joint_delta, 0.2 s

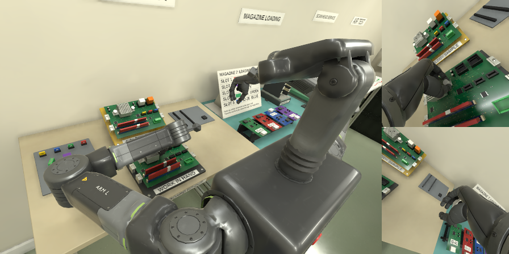R joints 122 78 -92 122 84 -83 44, 411 -330 251, 0 0 -100, 100 0 0, 15, tips 15 32 125, 24 61 126, 6 62 125, -10 41 66, -22 39 59. L joints 76 24 -83 118 35 -97 87, 445 19 58, 6 0 -100, -100 -1 -6, 1, tips 16 -35 124, 16 -57 125, 6 -45 63, -10 -43 56, -22 -42 51. Torso joints 272. Camera -52 347 638, 58 -56 -59, -59 -79 16

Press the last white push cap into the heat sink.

R500499500499500500499500t500499500i501500500m500500500r500500500l501500500 L494500494497496504500499t504475490i505525488m500500501r500500500l500500500
